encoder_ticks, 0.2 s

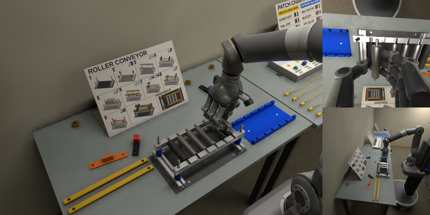R joints 21 0 18 121 -16 69 -116, 455 -13 956, 0 4 -100, -2 100 4, 21, tips 0 -23 176, 30 20 178, 0 20 178, -30 21 178. Torso joints 630. Base. Camera -20 523 1635, 64 -38 -67, -52 -85 -1
2292,2047,2250,3429,1866,2835,733,21,0,-23,176,30,20,178,0,20,178,-30,21,178,630,0,0,2048

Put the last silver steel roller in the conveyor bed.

2276,2056,2263,3443,1877,2805,771,6,0,-6,169,30,12,175,0,12,175,-30,12,175,630,0,0,2048
